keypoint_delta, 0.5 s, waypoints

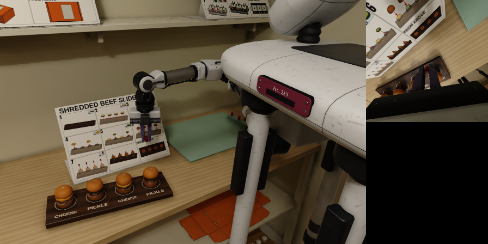R -132 513 916, 0 100 -1, 100 0 10, 12. Base. Camera 673, 1 43 90, 100 -2 0

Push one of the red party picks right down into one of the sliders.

R343500370504500500495500499
